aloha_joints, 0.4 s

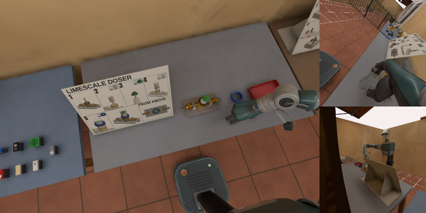R joints 104 65 -123 122 -66 41 129, 386 -127 88, 0 0 -100, 0 100 0, 35, tips 15 22 124, 24 73 125, 6 73 125, -10 42 56, -22 42 51. Torso joints 712. Base. Camera 329 243 832, 27 -6 -96, -25 -97 -1
[1.808, 1.133, -2.149, 2.128, -1.153, 0.722, 2.243, 0.37, 0.015, 0.022, 0.124, 0.024, 0.073, 0.125, 0.006, 0.073, 0.125, -0.010, 0.042, 0.056, -0.022, 0.042, 0.051, 0.712, 0.000, 0.000, 0.000]

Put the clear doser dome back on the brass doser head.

[1.903, 1.107, -2.065, 2.118, -1.069, 0.832, 2.308, 0.22, 0.018, 0.044, 0.118, 0.023, 0.061, 0.123, 0.006, 0.062, 0.122, -0.010, 0.044, 0.055, -0.021, 0.041, 0.051, 0.712, 0.000, 0.000, 0.000]
